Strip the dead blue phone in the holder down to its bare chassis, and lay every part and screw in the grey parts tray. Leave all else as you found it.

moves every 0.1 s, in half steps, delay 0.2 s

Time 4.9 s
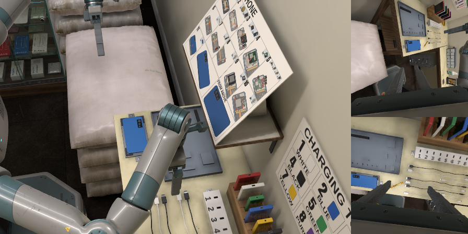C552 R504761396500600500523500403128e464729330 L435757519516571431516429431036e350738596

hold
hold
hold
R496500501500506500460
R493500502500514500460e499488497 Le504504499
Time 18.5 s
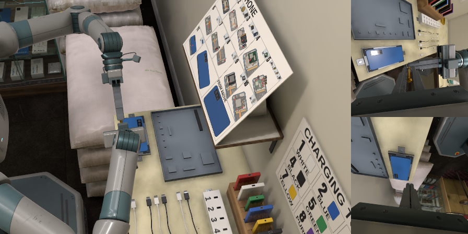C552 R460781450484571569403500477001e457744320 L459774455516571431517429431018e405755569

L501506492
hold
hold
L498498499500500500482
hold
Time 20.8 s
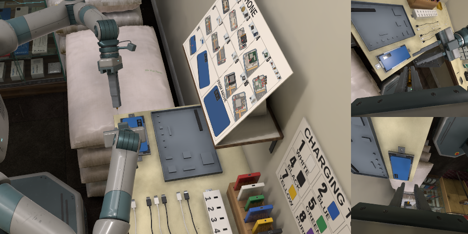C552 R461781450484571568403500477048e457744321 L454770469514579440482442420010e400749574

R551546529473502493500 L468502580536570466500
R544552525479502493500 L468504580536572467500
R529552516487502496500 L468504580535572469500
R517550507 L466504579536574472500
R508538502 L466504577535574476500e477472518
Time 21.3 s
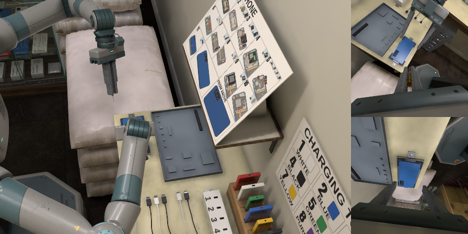C552 R470789455487581558402500478091e463743332 L448771485510588454435471430010e395743579

R502524501 L465502577535576478500e481474515
Re503498505 L465502577533578481500e479476514
L463502574533578483500
L465502575532580487500
L467504576531580489500
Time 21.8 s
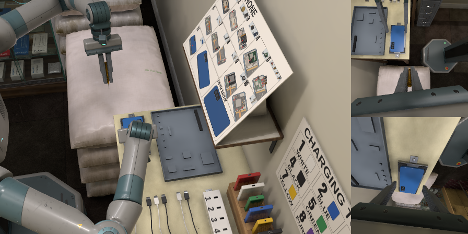C552 R471795456488582556402500478091e463745334 L442772501507596471405497468010e390739583

L466504577532580493500e476474515
L468506578531580495500e474468517
L470504574528576497500e472462516
L473504565523568499500e469460517
L479500552518554502500e480468510
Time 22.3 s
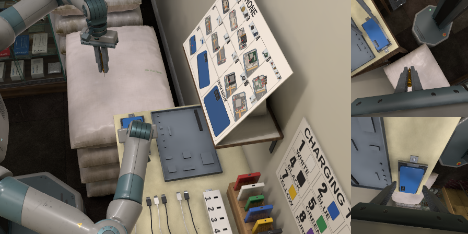C552 R471795456488582556402500478091e463744334 L436774516502599489403505522010e385734586

L484500537514538502500e487480506
L489498522508524501500
hold
hold
L498498499
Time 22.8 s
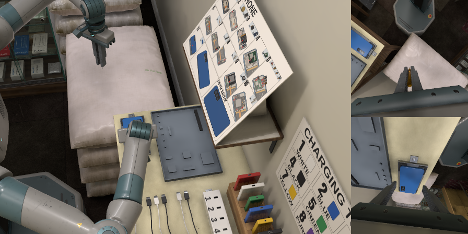C552 R471795456488582556402500479091e463744334 L433774525500600499414500552010e380729588

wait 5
L499498497
hold
hold
R498510499
R497522501
R497530501
R500530500
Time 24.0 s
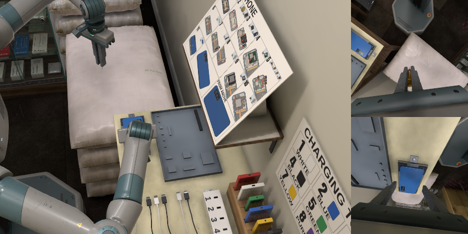C552 R471795456488582556402500479091e463744334 L432774525500600500415500553010e380729588

R500524500
R498520499
hold
hold
hold
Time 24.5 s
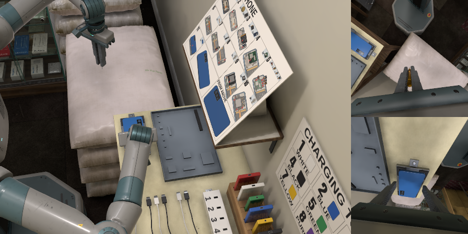C552 R471801456488582556402500478091e463748335 L432774525500600500415500553010e380729588

R499498497498500499478
hold
hold
hold
hold
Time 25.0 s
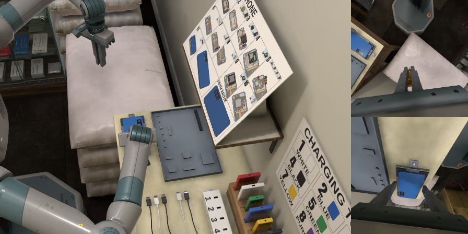C552 R471802456488582556402500478091e463748335 L432774525500600500415500553010e380729588

R498498499
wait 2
R500500500
R504500499
R510498501
R513498500
R516496501
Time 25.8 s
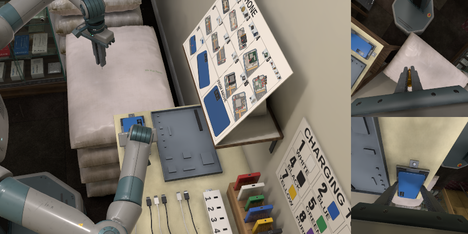C552 R471802456488582556402500478078e463748335 L432774525500600500415500553010e380729588

R516494501
R516490501
R516486503
R516482503
L499498497
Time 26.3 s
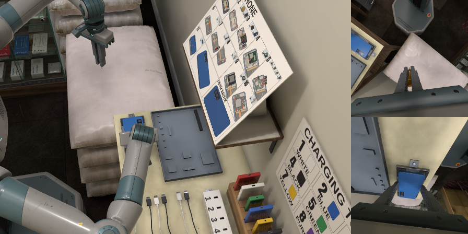C552 R471802456485582555402497478078e463748336 L432774525500600500415501553010e380729588

hold
hold
hold
R508498501
R503498499
R499498497
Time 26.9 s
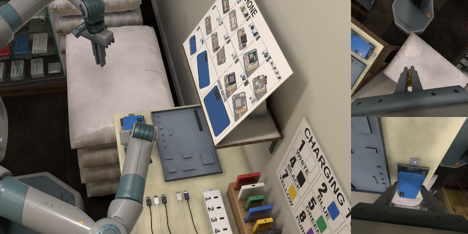C552 R472800456486582555402497478078e464747336 L432774525500600500415501553010e380729588

R495496496
R495492496
R495488496
R496484499
R496484499
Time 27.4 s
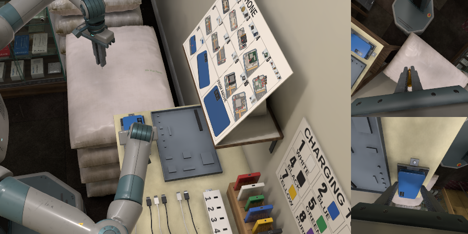C552 R471799456488582555402500478078e463747335 L433774525500600500415500553010e380729588

hold
hold
hold
hold
hold
hold
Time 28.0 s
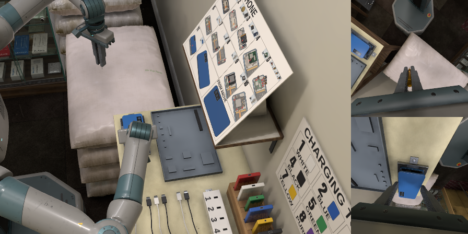C552 R471797456488582556402500478078e464746335 L432774525500600500415500553010e380729588

R499498497
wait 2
R518488502
R542480507
R577480515
R606484522
R628490527
R636494529
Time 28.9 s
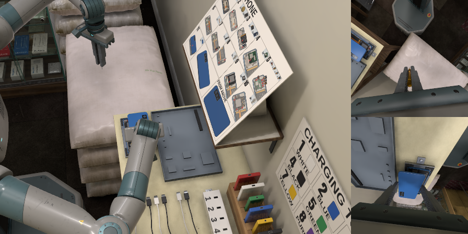C552 R478795457487582555402500478078e464745337 L432774525500600500415500553010e380729588

R638496528501502498500
R638498528
R641500527
R634508527
R605530519
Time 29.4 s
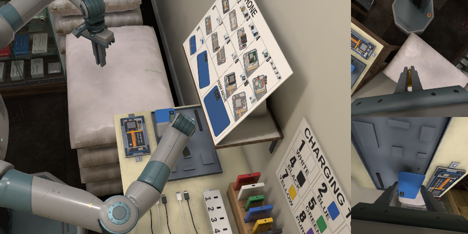C552 R505794463487582556402499478078e469744351 L432774525500600500415500553010e380728588

R569550514
R536554505
R516544501
R504528499
R501516498
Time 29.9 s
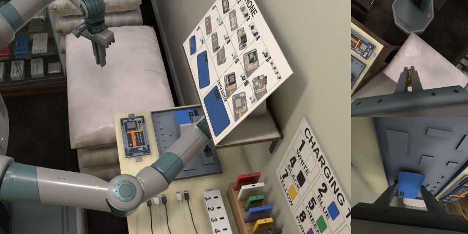C552 R522801467487582556402500478078e470746368 L432774525500600500415500553010e380728588

hold
R499502497500500500514
R496500499500500500507
hold
hold
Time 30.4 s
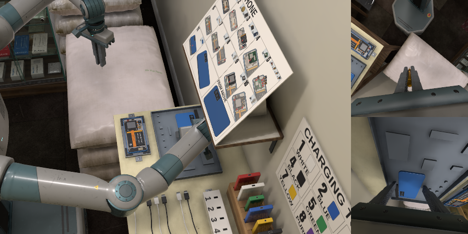C552 R523804467488582556402500479092e470747369 L432774525500600500415501553010e380728588

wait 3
R494484492499496496500 L503500490500506500500
R486468479499490491460 L511504480500516500500e522492490
R466454449494476481460 L523508461500532500500
R445450417488460473460 L536510442502548501500
R425456389484448465464e492458388 L547514427503562499500e584502456
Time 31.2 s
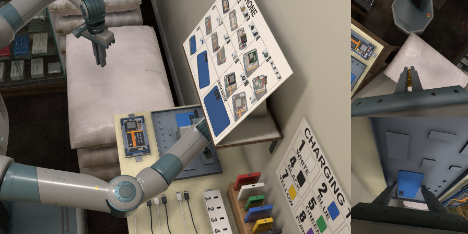C552 R522803466488583555403502477071e470747367 L433775524500600499416500555010e381728588

R413462373482440465500e485456379 L554514417501570498500e590490449
R407468365480436464500 L555516415501574498500e589488445
R405468364480432466500 L555516415501574498500e589496441
R406470362479430468500 L555518415501576498500e588508436
R408472363478430472500 L558518414498576499500e585510433
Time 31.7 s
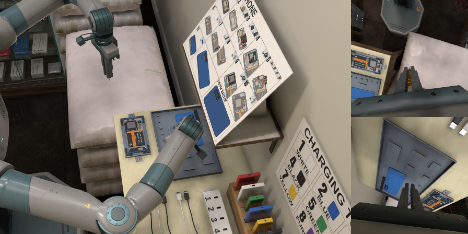C552 R509795447492590543417518447008e468739346 L442777511500600500444500583010e396727580

R408472363475430473500 L558514412498576499500e581510432
R407472365475428475500 L558512414498576499500e578512429
R405470366473426479500 L555516415501576498500e575512425
R405470366475426481500 L553518414501576498500
R405468366473426485500 L553518414501576498500
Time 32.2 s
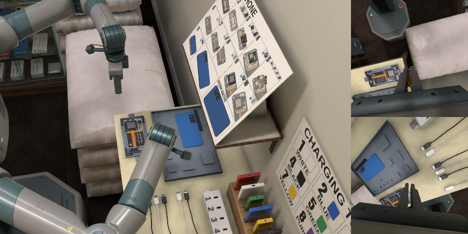C552 R491789421496596526455521413008e461731325 L453781494499600500493500600010e412728567

R405474366473428487500 L554520412499576497500
R413476379476434490500 L554522412499576497500
R426478396479444493500 L553526414498574499500
R445482423482458496500 L544536428500564500500
R462486450488472498500 L534544448501548498500
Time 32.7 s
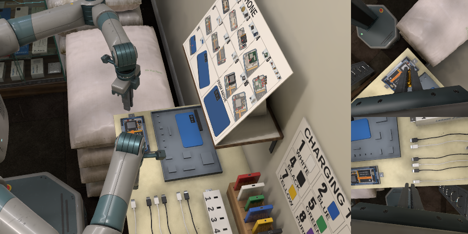C552 R473784395499600508503508400008e451726308 L464785477500600500543500590010e425730552

R477490474 L520544471499530497500
L508538488
R495496496497498501500 L501524496
hold
R498498499
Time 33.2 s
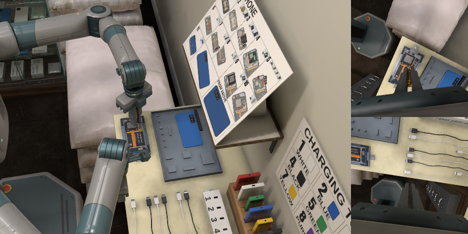C552 R466782384501600501522501403008e446724302 L471793467500600500569500572010e431735542

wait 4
R497498503
R496498505 L499498504
L498498506
hold
hold
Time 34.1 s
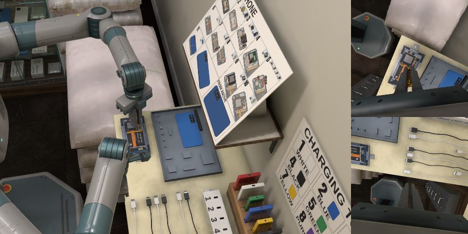C552 R466782384500600500523500403008e446724302 L471794467500600500570500572010e431736542

hold
R497496501
hold
L497498501500504500500
L497500501500516500500
L497502503500530500500
L497504503500528500500
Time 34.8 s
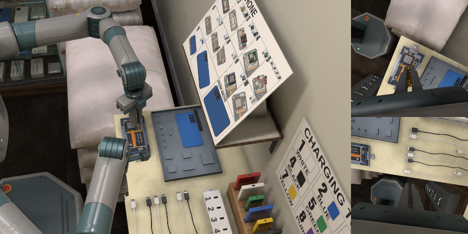C552 R466782385500600500523500403008e446724303 L471794467500600500571500571010e431736542

L497506503500512500500
L497504503500462500500
L496504501500412500500
L496504501500374500500
L496504501500356500500e501510496
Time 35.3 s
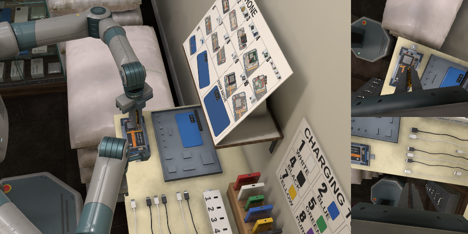C552 R466782385500600500523500403008e446724303 L471795467500600500572500569010e431736542

L496506501500350500500
L496506501499346502500
L497504501499346502500
L497504501499346502500
L497504501500346500500
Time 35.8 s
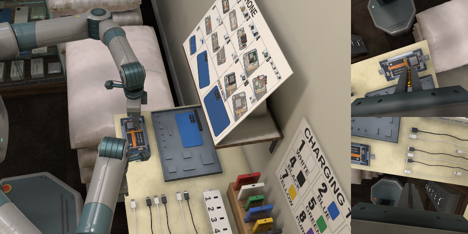C552 R466782385500600500523500403008e446724303 L471795467501600500485500599010e431738542

L497504501500344500500
L497504501500344500500e499516497
L497504501500344500500
L497504501500346500500
L497504501500346500500
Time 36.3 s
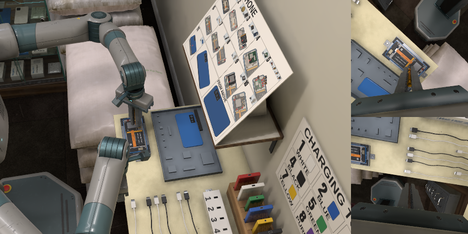C552 R466782385500600500523500403008e446724303 L471795467500600500407500537010e431741541

L497504501500346500500
L499504502500346500500
L499504502500346500500e499518496
L499504504498346499500
L499504504498344499500
